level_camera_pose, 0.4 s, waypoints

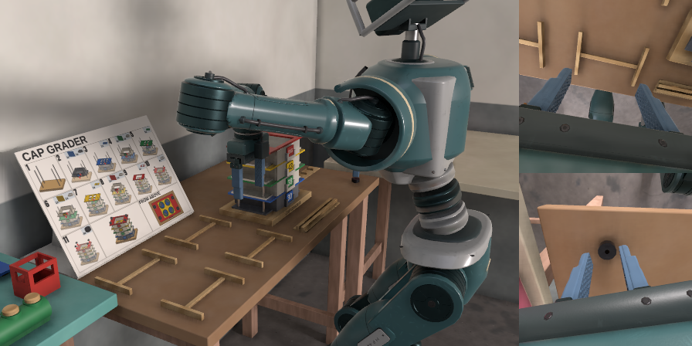R 312 545 1615, 0 100 0, -25 0 -97, 36. L -26 422 1137, 0 100 0, 50 0 87, 84. Base. Camera 584, 0 32 95, 100 0 0
R578636654500600500475500403036 L494606534500600500550500587084 B500500500

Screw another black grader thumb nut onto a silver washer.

R577642653500600500475500403036
